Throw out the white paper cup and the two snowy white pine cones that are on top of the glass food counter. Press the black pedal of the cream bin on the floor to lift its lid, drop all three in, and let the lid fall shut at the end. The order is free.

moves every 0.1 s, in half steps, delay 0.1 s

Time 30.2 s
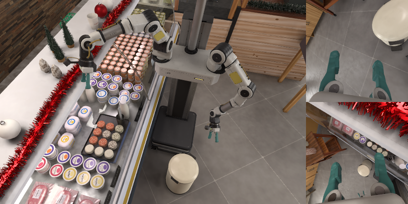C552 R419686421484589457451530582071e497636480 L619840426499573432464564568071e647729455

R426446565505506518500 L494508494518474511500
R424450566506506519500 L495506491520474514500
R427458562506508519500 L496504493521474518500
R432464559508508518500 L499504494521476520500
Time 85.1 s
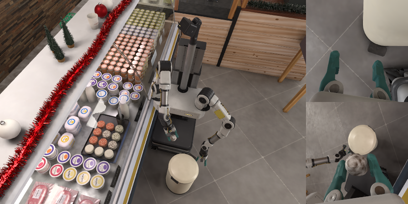C552 R543822420537586465409527468043e523726496 L618944423493592461420519558071e651826456

R499540503e500542500 L500540500e500542500
R498540501e500542500 L500540500e500542500
R498540501e500542500 L500540500e500542500
R499540503e500542500 L500540500e500542500
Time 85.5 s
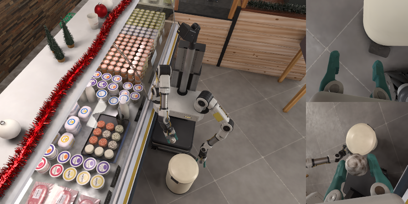C552 R543832420537586465409527468043e523735496 L618954423493592461420519558071e651835456

R499540503e500542500 L498540501e500542500
R500538500e500542500 L500538500e502540499
R498538501e500542500 L500538500e502540499
R499540503e500542500 L500540500e500542500
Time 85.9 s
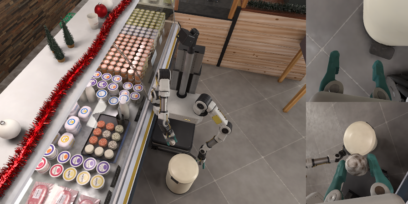C552 R543841420537586465409527468043e523744496 L618963423493592461420519558071e651844456

R499540503e500542500 L498538501e500542500
R498538501e500542500 L500538500e502540499
R498532501e497540504 L500532500e503536498
R499524503e497536506 L498524501e505528497
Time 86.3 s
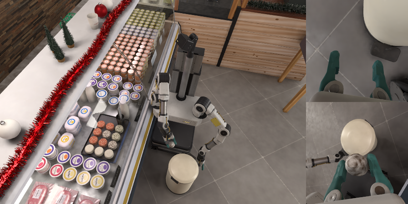C552 R543850420537586465409527468043e523753496 L618972423493592461420519558071e651853456

R499512503e498520505 L500512500e503514498
hold
hold
R500500500
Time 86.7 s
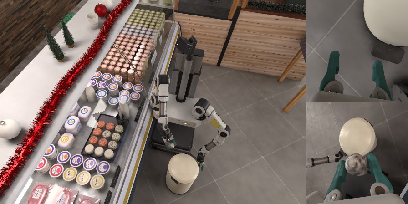C552 R543853420537586465409527468043e522758498 L618975423493592461420519558071e652856455

hold
hold
L494508497
L487520493
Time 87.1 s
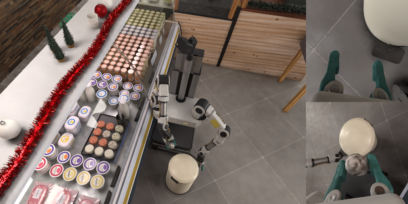C552 R543853419537586465409527468043e523758497 L618975423493592461420519558071e651856455

L481532490501500502500
L480538488
L486534492
L493526495
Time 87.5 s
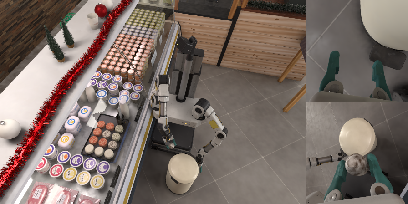C552 R543853420537586465409527468043e523758497 L614982421492592461420518558071e646862455

L498518497
L500516500
L501514502
L500514500
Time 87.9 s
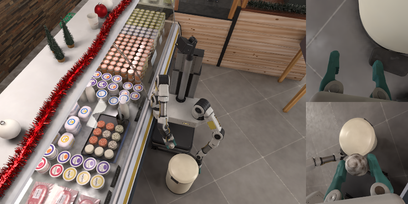C552 R543853420537586465409527468043e523758497 L614987420492592461420518558071e642867455

L498514501
L500516500
L500524500
L500528500
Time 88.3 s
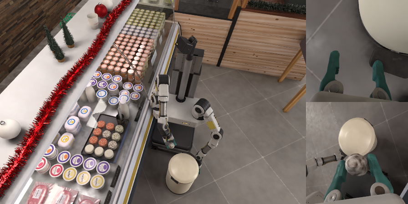C552 R543853420537586465409527468043e523758497 L614989420492592461420517558071e640869456

L500528500
R503500501500498500500 L498526501
R515506506501494502500 L498520501
R532516512501492506500 L500514500
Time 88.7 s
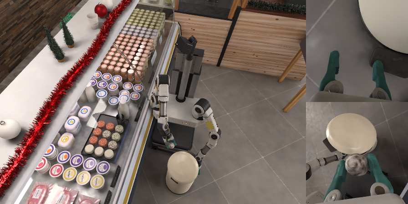C552 R543854420538586465409527468043e523758497 L614994420491592462420516558071e637873458

R552526519501488511500
R565534525502484512500
R571538529503482514500
R571540529502482515500
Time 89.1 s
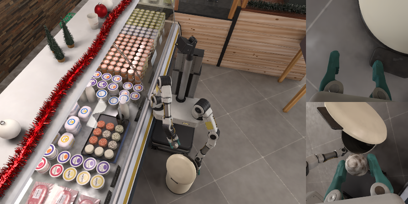C552 R553859423534589470411521460043e526759495 L614995420492592462420517558071e636874459

R567544522497482515500
R568550515495482516500
R564554508494482517500
R559558499492484518500
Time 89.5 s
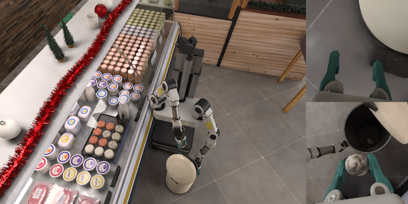C552 R566868427528592474414512450043e536762490 L614995420492592462420517558071e636874459

R554562490487486519500
R546566481486486520500
R533566470481488520500
R522566458480490521500e585572500
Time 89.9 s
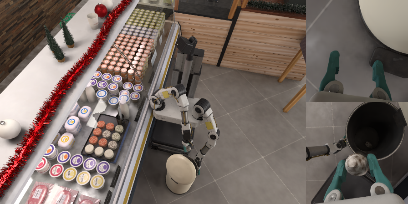C552 R580883426517594470421495439043e552772485 L614995420492592462420517558071e636874459

R507562448477492520500e579580501
R497558442477494520500e566580499
R491546448479496516500e545570495
R490534458482498513500e532558496
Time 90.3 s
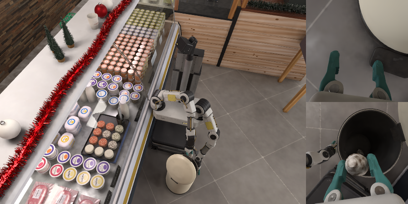C552 R583896417507591459427476436043e569789485 L614995420492592462420517558071e636874459

R490524466487498510500
R492516474490498506500
R495508487
R495502496498500501500
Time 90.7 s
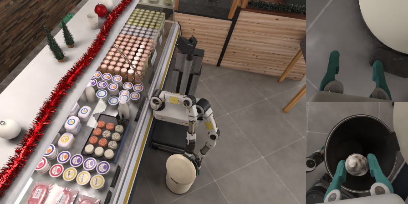C552 R582903408499586449431462438043e574798484 L614995420492592462420517558071e636874459

hold
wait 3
R500498500
R502498499
hold
